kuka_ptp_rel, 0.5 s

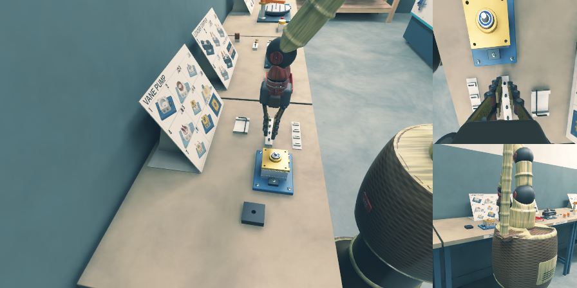R joints 23 12 35 100 1 32 -106, 495 -196 61, 1 0 -100, 99 -13 1, 13. Torso joints 277. Camera 585 487 613, 11 -73 -67, -99 -11 -4

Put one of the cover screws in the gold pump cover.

PTP_REL {A1 0.07, A2 0.49, A3 0.27, A4 -0.24, A5 0.00, A6 -0.53, A7 -0.07}
